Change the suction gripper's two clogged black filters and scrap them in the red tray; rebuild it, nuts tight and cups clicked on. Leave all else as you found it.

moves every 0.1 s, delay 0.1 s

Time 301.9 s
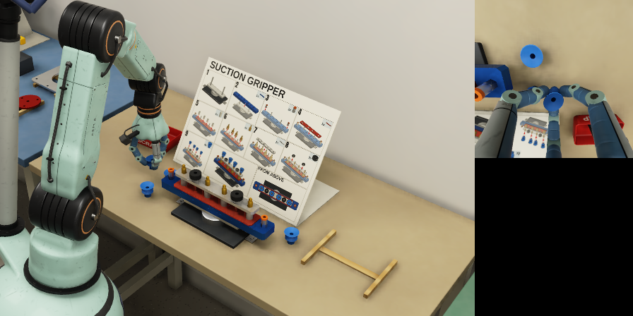C535 R451760615500600501461499592020t500483646i516510645m484509645e434642553

R519458478
R525465473
R530471469i487492493m515492493
R532479466499501500500
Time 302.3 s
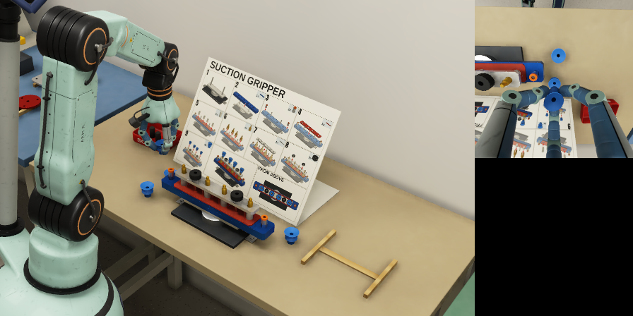C535 R461743605500600501461499592020t500483645i516509645m484510645e429638537

R531486466
R525494473
R518500482
R510502491i488493493m513493493
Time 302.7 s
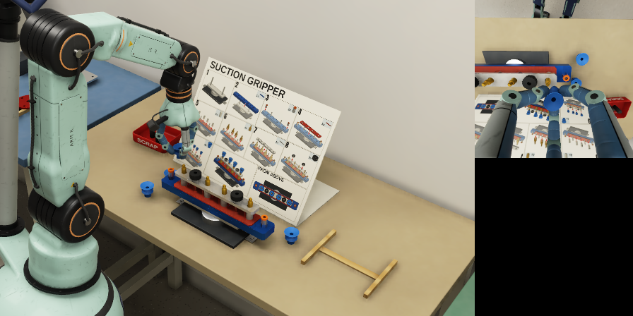C535 R472738592500600501462499592020t500483645i516509645m484509646e423637531

hold
hold
Ri486492492m514492492
hold
